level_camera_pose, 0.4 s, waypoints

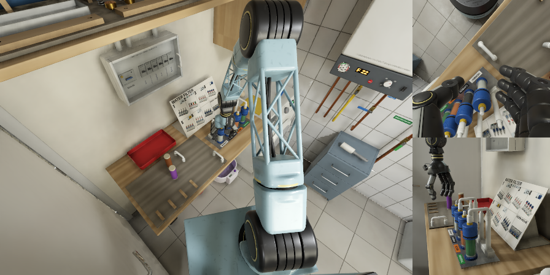R 104 842 688, 0 100 0, -100 0 5, 67, tips 0 -46 176, 30 43 178, 0 44 178, -30 43 178. Camera 1045, 0 78 62, 100 0 0
R526710422500600500400500505067t500500500i500500500m500500500r500500500

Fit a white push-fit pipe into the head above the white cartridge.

R522727414500600500416500447066
